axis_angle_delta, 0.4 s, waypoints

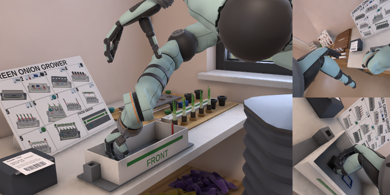R 513 -39 28, -12 -14 -98, 73 -68 1, 23, tips 12 21 105, 20 56 105, 5 56 105. L 458 116 334, 0 0 -100, -100 0 0, 81, tips 13 10 103, 18 -89 104, 3 -90 105. Base. Camera 454 818 421, -2 -97 -25, -100 3 -5

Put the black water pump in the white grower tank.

right position: 0.0 0.0 0.0; gripper: 2.1; thumb: 0.0 -0.1 0.0; index: 0.0 0.1 0.0; middle: 0.0 0.1 0.0
left position: 0.0 0.0 0.0; rotation: 0.78 -0.63 -0.06 0.1
base: 0.0 0.0 0.0
